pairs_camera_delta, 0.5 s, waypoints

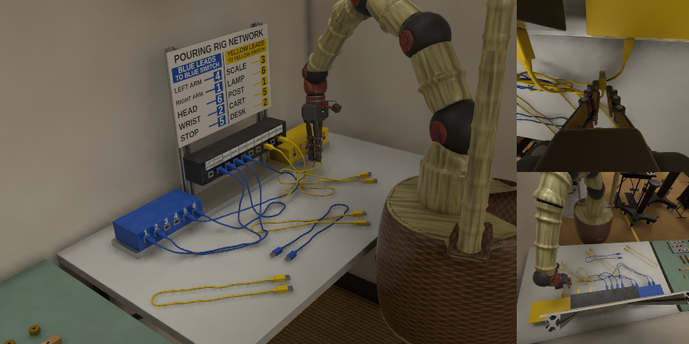R 198 -59 1870, 5 96 28, 58 -26 77, 14. Base. Camera 864, -6 -89 -44

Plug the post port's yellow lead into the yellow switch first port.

position x=-35 y=-7 z=+41 rotation rx=+0.6 ry=+4.0 rz=+2.2 grip=-6 | base forward=+0 left=+0 turn_left=+0.0
